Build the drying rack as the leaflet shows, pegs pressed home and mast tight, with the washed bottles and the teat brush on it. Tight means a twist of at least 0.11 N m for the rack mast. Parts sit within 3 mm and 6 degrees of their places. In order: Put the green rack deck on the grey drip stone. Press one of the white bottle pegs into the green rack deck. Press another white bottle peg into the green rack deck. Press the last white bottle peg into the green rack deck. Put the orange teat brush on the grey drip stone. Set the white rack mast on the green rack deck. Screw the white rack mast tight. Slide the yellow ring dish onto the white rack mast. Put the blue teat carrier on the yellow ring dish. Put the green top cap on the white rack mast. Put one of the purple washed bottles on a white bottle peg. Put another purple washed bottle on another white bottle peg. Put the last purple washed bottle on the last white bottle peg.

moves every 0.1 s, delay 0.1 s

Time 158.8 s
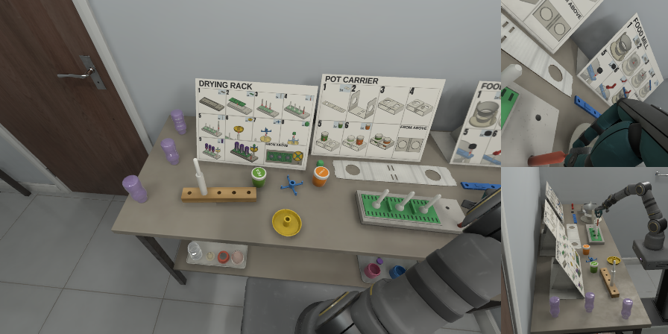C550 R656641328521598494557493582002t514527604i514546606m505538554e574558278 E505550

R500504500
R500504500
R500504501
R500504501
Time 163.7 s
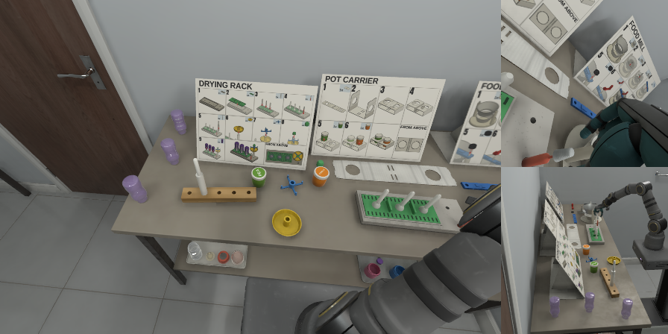C550 R655634329521598494557493582026t513513605i513565605m505537562e569555278 E505550

R462477528501499506500
R457483532501499507500
R455485534502499507500
R455486534502498507500
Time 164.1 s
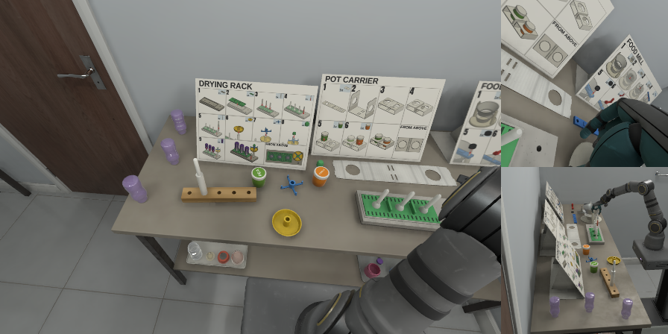C550 R640625340514599496557495582026t513513605i513565605m505537562e561552279 E505550

R454487534502498507500
R454486533502498507500
R453487532502498507500
R452488530501497506500
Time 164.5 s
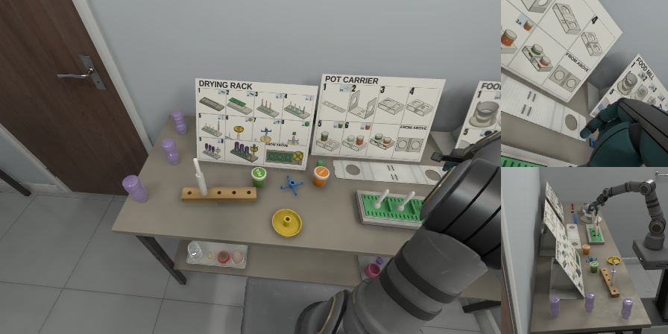C550 R624621351506600499555498583026t513513605i513565605m505537562e555550279 E505550

R450489527501496505500
R448490524501493503500
R446492521500490502500
R445493519500488501500
